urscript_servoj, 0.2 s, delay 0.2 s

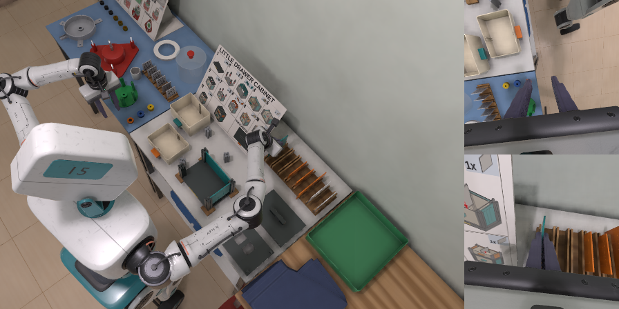R joints 90 19 -107 57 -114 53 62, 753 -196 93, 61 -11 -79, -18 -98 0, 3. L joints 115 75 -90 119 -72 107 -54, 350 340 247, 0 0 -100, -98 18 0, 44. Torso joints 344. Base. Camera 30 -464 1402, 37 26 -89, 65 -76 5
servoj([1.5771, 0.3340, -1.8635, 0.9892, -1.9952, 0.9307, 1.0776]) # right
rq_move(249) # right
servoj([2.0027, 1.3070, -1.5755, 2.0782, -1.2613, 1.8703, -0.9379]) # left
rq_move(167) # left
set_torso([0.344])
set_base([0.000, 0.000, 0.0000])

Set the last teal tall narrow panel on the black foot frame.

servoj([1.7394, 0.4363, -1.8682, 1.2457, -1.9583, 1.0692, 1.1542]) # right
rq_move(255) # right
servoj([1.9995, 1.3075, -1.5720, 2.0794, -1.2619, 1.8707, -0.9370]) # left
set_base([0.000, 0.000, 0.0002])
